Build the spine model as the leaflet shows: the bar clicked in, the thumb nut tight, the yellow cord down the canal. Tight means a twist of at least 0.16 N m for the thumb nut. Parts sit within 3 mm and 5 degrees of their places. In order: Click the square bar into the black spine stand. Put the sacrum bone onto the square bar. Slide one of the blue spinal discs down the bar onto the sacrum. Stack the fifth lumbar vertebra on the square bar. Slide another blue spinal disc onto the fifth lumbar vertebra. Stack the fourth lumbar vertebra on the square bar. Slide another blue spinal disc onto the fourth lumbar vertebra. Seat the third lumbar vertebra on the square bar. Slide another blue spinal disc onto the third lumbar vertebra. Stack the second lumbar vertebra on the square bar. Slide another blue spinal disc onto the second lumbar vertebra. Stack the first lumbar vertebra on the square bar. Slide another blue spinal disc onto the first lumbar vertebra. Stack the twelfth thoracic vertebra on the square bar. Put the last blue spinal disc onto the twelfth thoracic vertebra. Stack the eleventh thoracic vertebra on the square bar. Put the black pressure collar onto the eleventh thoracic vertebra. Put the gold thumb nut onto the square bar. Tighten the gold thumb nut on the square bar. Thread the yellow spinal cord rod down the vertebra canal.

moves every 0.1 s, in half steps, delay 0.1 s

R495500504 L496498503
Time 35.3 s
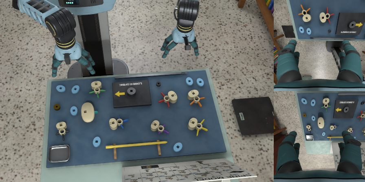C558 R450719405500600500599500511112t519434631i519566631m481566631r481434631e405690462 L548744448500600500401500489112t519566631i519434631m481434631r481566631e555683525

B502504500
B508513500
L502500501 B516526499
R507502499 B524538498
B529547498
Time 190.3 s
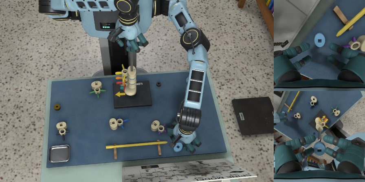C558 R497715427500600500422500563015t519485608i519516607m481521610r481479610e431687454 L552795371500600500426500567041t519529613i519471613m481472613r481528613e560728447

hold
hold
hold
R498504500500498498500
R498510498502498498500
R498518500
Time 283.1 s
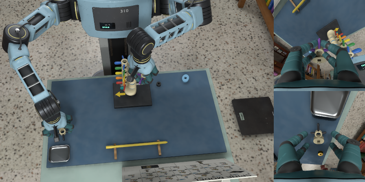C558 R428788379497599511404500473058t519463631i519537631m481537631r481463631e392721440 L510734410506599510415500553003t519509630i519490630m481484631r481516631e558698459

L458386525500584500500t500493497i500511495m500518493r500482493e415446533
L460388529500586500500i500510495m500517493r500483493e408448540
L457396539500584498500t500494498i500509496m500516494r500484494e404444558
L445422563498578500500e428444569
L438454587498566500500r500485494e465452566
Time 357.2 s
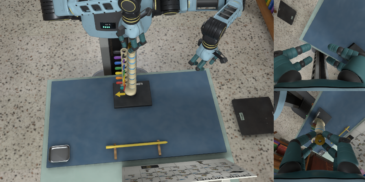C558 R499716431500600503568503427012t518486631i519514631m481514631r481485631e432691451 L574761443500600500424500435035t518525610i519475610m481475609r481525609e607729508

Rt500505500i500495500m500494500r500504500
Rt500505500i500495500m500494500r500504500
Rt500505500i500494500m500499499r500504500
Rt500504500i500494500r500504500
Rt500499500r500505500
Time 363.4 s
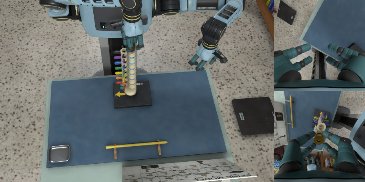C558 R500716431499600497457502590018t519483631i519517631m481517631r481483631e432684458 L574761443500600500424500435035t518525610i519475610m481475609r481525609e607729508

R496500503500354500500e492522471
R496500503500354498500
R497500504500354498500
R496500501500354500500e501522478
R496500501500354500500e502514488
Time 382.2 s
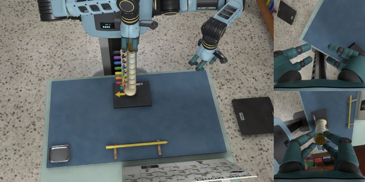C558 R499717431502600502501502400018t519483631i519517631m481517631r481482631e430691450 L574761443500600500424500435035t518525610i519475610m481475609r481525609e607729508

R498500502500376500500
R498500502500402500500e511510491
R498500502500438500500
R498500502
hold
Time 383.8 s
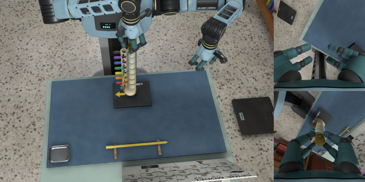C558 R499717431499600503569502428018t519483631i519517631m481517631r481483631e432692449 L574761443500600500424500435035t518525610i519475610m481475609r481525609e607729508

Rt500506500m500495500r500505500
Rt500506500i500495500m500494500r500505500
Rt500506500i500495500m500494500r500505500
Rt500506500m500494500r500505500
Ri500495500m500493499r500505500
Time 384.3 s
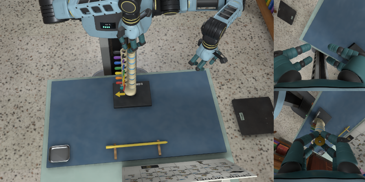C558 R499717431499600503569502428001t519493632i519510631m481511632r481490631e432692449 L574761443500600500424500435035t518525610i519475610m481475609r481525609e607729508

Ri500498500r500505500
R497500504500504500500t500504498i500495498m500494497r500504498
R497500504500522500500t500507496i500491495m500490495r500508495
R497500504500548500500t500509495i500487494m500486493r500512494e498484514
R497498504500586500500r500511494e493474523
R497498504500616500500t500508496
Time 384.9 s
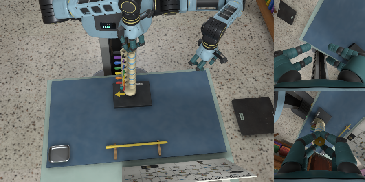C558 R499717431499600503561503421000t519496631i519508631m481506631r481495630e432692450 L574761443500600500424500435035t518525610i519475610m481475609r481525609e607729508

R497496504500636500500e492470529
R497498504500644500500
R497498504498646500500r500506497
R497498504498648500500
R497496504498648500500e501472536
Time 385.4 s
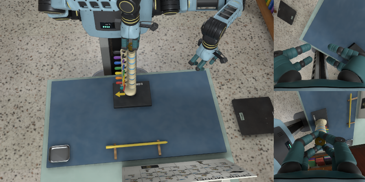C558 R500717431502600502477503403000t519494631i519504630m481510632r481502626e430686455 L574761443500600500424500435035t518525610i519475610m481475609r481525609e607729508

R497496506498648500500
R497496504498648500500i500495497m500486493r500501500
R496498503500648500500i500495497m500484492r500502499
R495496505500648500500m500482492
R497498506500648500500
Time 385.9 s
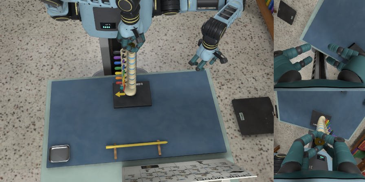C558 R500717431502600499405502470000t519493632i519501628m481512633r481504626e430681462 L574761443500600500424500435035t518525610i519475610m481475609r481525609e607729508

R499498504498650502500r500499501
R499498506500650502500
R503500504498650502500e522494519
R506502501500648500500m500478491e515502506
R504502499500648500500
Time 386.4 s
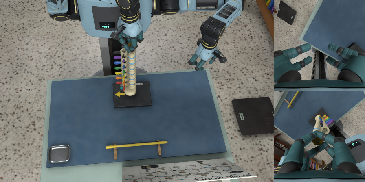C558 R499717431501600498419502559000t519493632i519500627m481515634r481507623e433677468 L573761443500600500424500435035t518525610i519475610m481475609r481525609e607729508

R502502500500648500500m500480491e514504502
R500502500500648502500e513504496
R501504496500648502500e510508489
R499504494500648502500
R496504497500648500500e506504497
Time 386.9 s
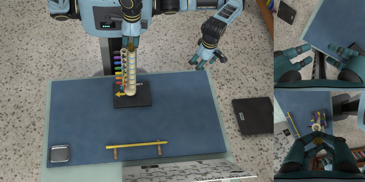C558 R500716432498600498509502600000t519494631i519502627m481513633r481505625e435678469 L574761444500600500424500435035t518525610i519475610m481475609r481525609e607729508

R494504499500648500500e505504495
R492504497500644500500
R490504497502624500500
R492502501500598500500
R492502501500562500500
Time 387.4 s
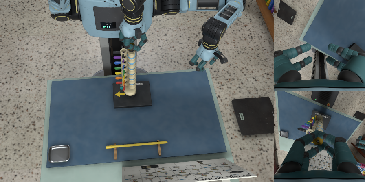C558 R500717431497600501590502544000t520494631i519503628m481514633r481506624e437678469 L574761443500600500424500435035t518525610i519475610m481475609r481525609e607729507

hold
hold
hold
hold
R494502503
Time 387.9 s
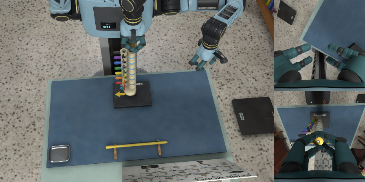C558 R500717431498600501600502509000t520497630i519506629m481512633r481504625e437677470 L574761443500600500424500435035t518525610i519475610m481475609r481525609e607729507

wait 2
Ri500489495
Rt499506497i500491496m500484492r500498501
Rt499498499i500499499m500493495r500490504
Rt499488500i500509501m500503498r500481506
Rt499486500i500512501m500507498r500477506
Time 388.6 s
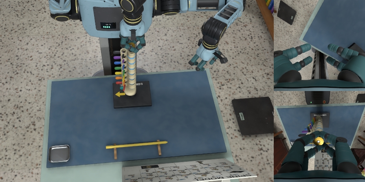C558 R500717431498600502600502509000t519494631i519507630m481512632r481503625e437677471 L574761443500600500424500435035t518525610i519475610m481475609r481525609e607729508

Rt499487501r500477507
Rt499490501r500475507
Rt500494500r500473507
Rt500498500r500471507
Rt500502500r500485503
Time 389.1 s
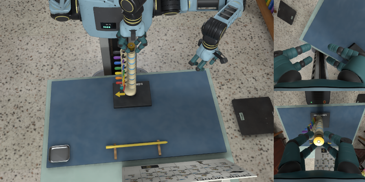C558 R499717430497600502600502510024t518478631i519519631m481519631r481481631e437677470 L573761443500600500424500435035t518525610i519475610m481475609r481525609e607729508

Rr500501500
R502500502500488500500r500508499
R500500502500466500500r500509499
R496498501500432500500
R496498501500398500500
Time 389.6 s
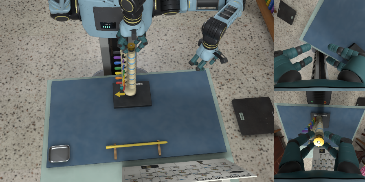C558 R500717431497600501598502520022t518481631i519519631m481519631r481479632e437678470 L574761443500600500424500435035t518525610i519475610m481475609r481525609e607729508

R497498504500374500500
R500498502500360500500
R500500502500356500500
R497498504500354500500
R496498503500354500500
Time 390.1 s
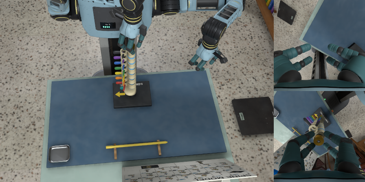C558 R500717431497600499546502589022t518481631i519519631m481519631r481481631e434680464 L574761443500600500424500435035t518525610i519475610m481475609r481525609e607729508

R496498503500354498500
R497498504500354500500e490520470
R497500504502354500500
R497500504500354500500
R498500502500354500500
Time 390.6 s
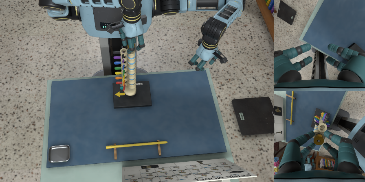C558 R500717431499600497447502585022t518481631i519519631m481519631r481481631e431684457 L574761443500600500424500435035t518525610i519475610m481475609r481525609e607729508

R496498501500354498500e494522473
R496498501500354500500
R496498503500354500500
R496500503500354500500e501520478
R496500503502354498500e500514486
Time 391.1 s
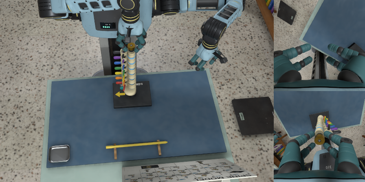C558 R500717431502600498400502498022t518481631i519519631m481519631r481481631e430689452 L574761443500600500424500435035t518525610i519475610m481475609r481525609e607729508

R496498501502354498500e503508492
R496498501500354500500e504506497
R498498502500354500500e506500501
R498498502500354500500e506502499
R498498502500354498500e508498501
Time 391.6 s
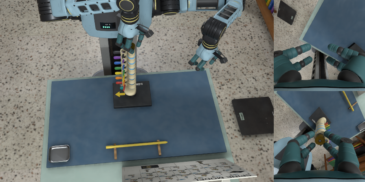C558 R499717431502600501451502413022t518481631i519519631m481519631r481481631e430691450 L574761443500600500424500435035t518525610i519475610m481475609r481525609e607729508

R496500501500354498500e506498503
R496500501500354498500e510500501
R498498502500366500500
R498498502500388500500
R498498502500420500500
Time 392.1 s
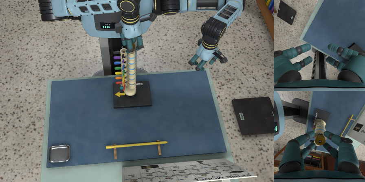C558 R499716431501600503546502411022t518481631i519519631m481519631r481481631e431691450 L574761443500600500424500435035t518525610i519475610m481475609r481525609e607729508

R498500502
hold
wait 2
R498500502500500500500
hold
Rt500505500i500496500m500496500r500506500
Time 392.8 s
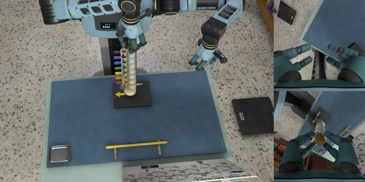C558 R499716431500600503568502427022t518481631i519519631m481519631r481481631e432693449 L574761443500600500424500435035t518525610i519475610m481475609r481525609e607729508

hold
Rt500506500i500496500m500496500r500506500
Rt500506499i500496500m500496500r500506499
Rt500506500i500496500m500496500r500506500
Rt500505500i500496500m500496500r500506500
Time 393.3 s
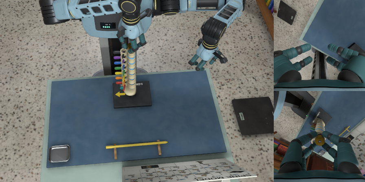C558 R499717431500600503568502427010t518488631i519514631m481514631r481488631e432693449 L574761443500600500424500435035t518525610i519475610m481475609r481525609e607729508

Rt500504500i500496500m500496500r500505500
Rt500505500i500496500m500501500r500505500
Ri500496500m500501500r500501500
Ri500496500
Ri500495500
R498498502t500503498i500496498m500495498r500506497
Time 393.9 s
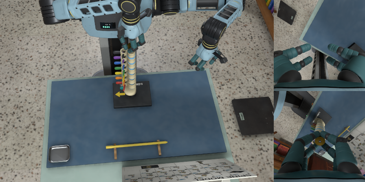C558 R499717431500600503568502427000t518494632i519509631m481513631r481492632e432693449 L574761443500600500424500435035t518525610i519475610m481475609r481525609e607729508

Rt500506497i500492496m500490496r500512495
Rt500509495i500488493m500486494r500515492
R498498502500504500500t500507497i500490495m500490496r500512495
R498498502500528500500t500506498i500491496m500494498r500509496e499490510
R497498504500552500500t500506497i500490495m500493497r500510495e495476522
R497498504500550500500t500507497i500489495m500492497r500512495
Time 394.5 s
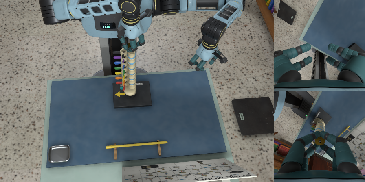C558 R499717431500600503565503424000t519496631i519508631m481508629r481495631e432692449 L574761443500600500424500435035t518525610i519475610m481475609r481525609e607729508

Rt500508496i500488494m500491496r500512494
R498498502i500491496
hold
hold
hold
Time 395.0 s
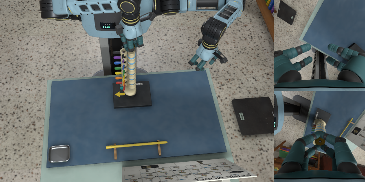C558 R499717431500600503548503412000t519498630i519505630m481507629r481499629e431690451 L574761443500600500424500435035t518525610i519475610m481475609r481525609e607729508

hold
R498496502
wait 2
R500496502498540500500
R498496502498572500500
R498496502498572500500
R497496504500544500500m500491496
hold
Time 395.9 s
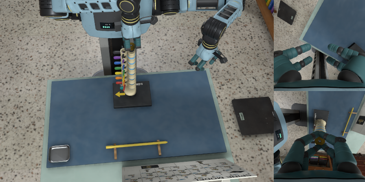C558 R499717431501600503522502402000t519496631i519505630m481509630r481501629e431688453 L574761443500600500424500435035t518525610i519475610m481475609r481525609e607729508

hold
Ri500491495
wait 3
Re501494506
hold
hold
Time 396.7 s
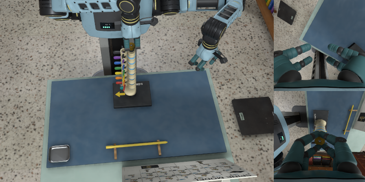C558 R499717431501600503515503401000t519495631i519506630m481511631r481500629e431688453 L574761443500600500424500435035t518525610i519475610m481475609r481525609e607729508

hold
hold
R497498504500524500500
R497498504500544500500
R497498504500544500500
hold
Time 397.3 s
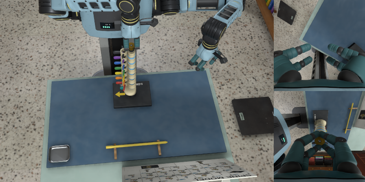C558 R499717431502600503506503400000t519495631i519505630m481512631r481501628e430687454 L574761443500600500424500435035t518525610i519475610m481475609r481525609e607729508

R497496506
hold
hold
R497498506498524500500
R497498506498544500500
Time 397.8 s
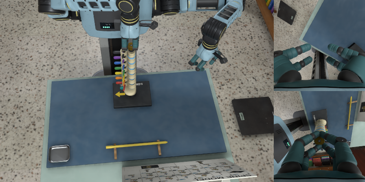C558 R499716431502600503494503400000t519495631i519506630m481512631r481501628e430686454 L574761443500600500424500435035t518525610i519475610m481475609r481525609e607729508

R497498506500544500500
hold
hold
hold
R497496506
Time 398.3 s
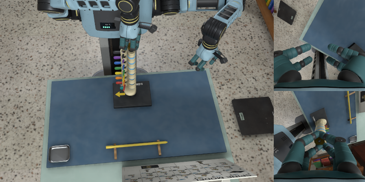C558 R499717431502600502473503404000t519497630i519503629m481513631r481503627e430686455 L574761443500600500424500435035t518525610i519475610m481475609r481525609e607729508

hold
Rt499512494i500486492m500478489r500511493
Rt499516491i500479487m500471484r500518488
R497496506498520502500t499516490r500518487
R497496506498552502500t499517490m500471483e504488517
R497496506500566500500i500479486
R497496506500552500500
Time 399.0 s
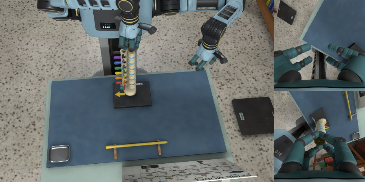C558 R499717431502600501459502409000t519496630i519503629m481513631r481504627e430685456 L574761443500600500424500435035t518525610i519475610m481475609r481525609e607729508

Rt499516491i500482489m500474486r500514491
Rt499518490i500480488m500472485r500515490
Rt499519489i500479487m500470483r500516489
Ri500481488
R496498501500506500500
R496498501500528500500
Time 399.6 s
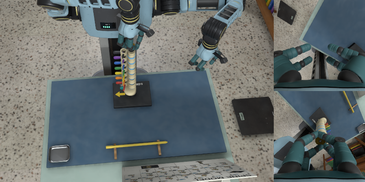C558 R500716431502600501445502417000t519494631i519501628m481513632r481505626e430684458 L574761443500600500424500435035t518525610i519475610m481475609r481525609e607729508

R496498501500550500500
R496498503498548500500t500521488
hold
hold
R494500503500506500500
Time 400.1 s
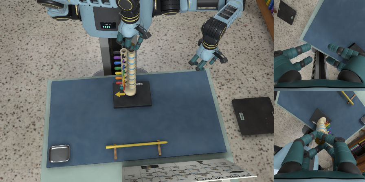C558 R500716431503600500428502430000t519492632i519499627m481514632r481507625e430683459 L574761443500600500424500435035t518525610i519475610m481475609r481525609e607729508

hold
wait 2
Rt499520490i500486492m500472485r500510493
Rt499507495i500500499m500485493r500495501
Rt500492498i500517504m500502498r500478505
Rt500487499i500523505m500508499r500471506
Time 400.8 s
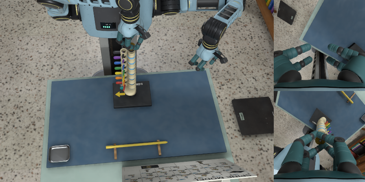C558 R500716431503600500426502433000t519491632i519499626m481514632r481507625e430683459 L574761443500600500424500435035t518525610i519475610m481475609r481525609e607729508

Ri500527506r500471507
Ri500532506r500467508
Ri500535506r500463509
Ri500535506m500501500r500483504
Ri500533505r500499501
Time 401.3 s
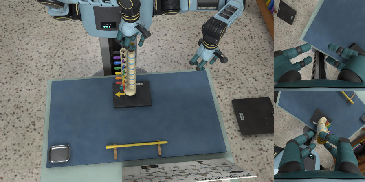C558 R501715431503600500426502433015t519478631i519510626m481522631r481477631e430682459 L574761443500600500424500435035t518525610i519475610m481475609r481525609e607729508

Ri500504502r500507500
Ri500489500
Ri500485500
R500486502i500489499
R496462501
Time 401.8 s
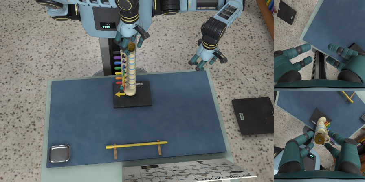C558 R499716431503600500426502433034t519478631i519528632m481522631r481477632e430683459 L574761443500600500424500435035t518525610i519475610m481475609r481525609e607729508

R488448484500502500500
R478452455500506500500
R464480421500522498500e518516484
R452514393502544498500e506524473
R444540378503564496500e497528465
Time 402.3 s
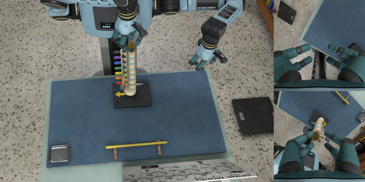C558 R497709425503600500423503436029t519478631i519523631m481522631r481478631e433684459 L574761443500600500424500435035t518525610i519475610m481475609r481525609e607729508

R442552375503578496500
R444558378501584494500
R447560380499586494500
R451564383499586494500
R452570387499586494500
